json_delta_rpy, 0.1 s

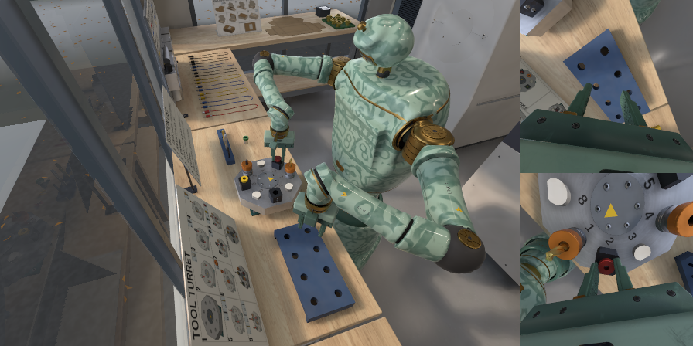R 407 -70 921, 1 0 -100, 94 -35 1, 27. L 431 286 960, 1 0 -100, -71 70 -1, 52. Base. Camera 674 628 1621, -18 -66 -73, -96 29 -3

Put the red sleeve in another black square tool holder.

{"right": {"position": {"x": -0.1, "y": 0.5, "z": 0.1}, "grip": 0.43}}
